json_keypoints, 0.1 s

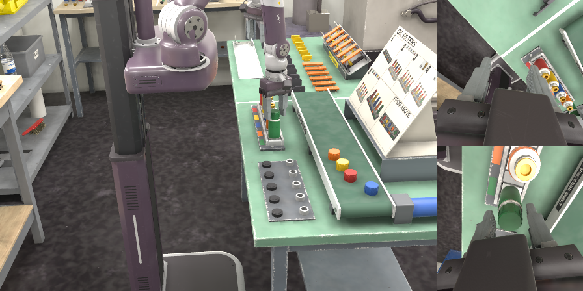R 334 -6 976, -1 -1 -100, 91 42 -1, 48. L 321 410 1111, 1 1 -100, 64 -77 0, 57. Base. Camera 112 -1519 1683, 2 88 -47, 100 -4 -4
{"right": {"points": [335.8, -5.2, 1096.1, 303.4, -20.3, 976.5, 365.5, 8.4, 975.6]}, "left": {"points": [320.6, 408.7, 1231.0, 345.8, 380.1, 1110.9, 296.7, 439.0, 1111.1]}, "base": [0.0, 0.0, 0.000]}

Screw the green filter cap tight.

{"right": {"points": [335.9, -5.4, 1096.4, 325.0, -16.5, 976.6, 344.3, 4.4, 976.3]}, "left": {"points": [320.8, 408.8, 1230.9, 346.0, 380.2, 1110.9, 297.0, 439.1, 1111.0]}, "base": [0.2, 0.0, 0.000]}
